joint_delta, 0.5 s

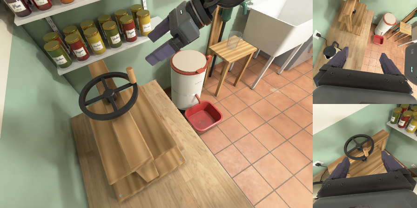R joints 6 111 6 122 -63 -25 -29, 507 -528 1393, 71 -40 -57, -49 -87 0, 94. L joints 117 38 -72 91 -84 42 -102, 464 71 1526, -1 -64 -77, -100 -7 7, 94. Torso joints 680. Camera 649 -193 1636, -20 -54 -81, -88 47 -10

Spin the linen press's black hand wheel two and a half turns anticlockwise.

R503502500502495504503500
